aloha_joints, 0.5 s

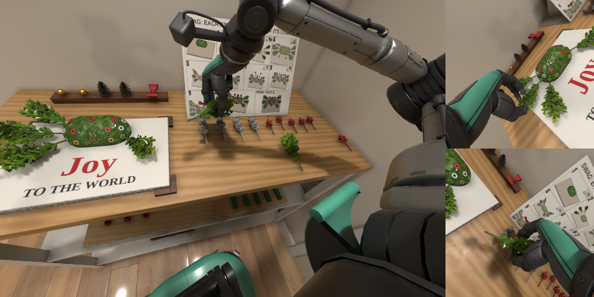R joints 130 68 -96 126 83 -87 57, 475 -217 928, -19 -6 -98, 98 -1 -19, 34, tips 15 24 124, 24 71 125, 6 75 126, -10 43 56, -22 42 51. L joints 113 68 -87 101 100 -57 -8, 593 234 921, 7 -5 -100, -76 65 -8, 22, tips 15 -28 124, 24 -65 126, 6 -65 125, -10 -40 66, -22 -39 60. Torso joints 132. Base. Head -30 36. Camera 195 -44 1160, 51 -40 -76, -48 -87 14
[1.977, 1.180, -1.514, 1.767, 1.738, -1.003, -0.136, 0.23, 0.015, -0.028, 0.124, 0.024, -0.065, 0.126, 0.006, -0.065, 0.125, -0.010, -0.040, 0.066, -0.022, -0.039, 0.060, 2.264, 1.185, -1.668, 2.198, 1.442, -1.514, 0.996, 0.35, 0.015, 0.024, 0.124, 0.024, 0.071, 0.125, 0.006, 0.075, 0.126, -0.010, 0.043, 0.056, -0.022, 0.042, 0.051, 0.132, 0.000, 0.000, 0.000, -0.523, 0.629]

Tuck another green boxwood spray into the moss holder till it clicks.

[1.977, 1.181, -1.514, 1.767, 1.740, -1.003, -0.137, 0.23, 0.015, -0.028, 0.124, 0.024, -0.066, 0.125, 0.006, -0.065, 0.125, -0.010, -0.040, 0.066, -0.021, -0.039, 0.060, 2.185, 0.769, -1.739, 1.958, 1.400, -1.616, 1.518, 0.20, 0.016, 0.040, 0.120, 0.023, 0.064, 0.123, 0.006, 0.065, 0.122, -0.011, 0.042, 0.057, -0.021, 0.042, 0.051, 0.132, 0.000, 0.000, 0.000, -0.521, 0.629]
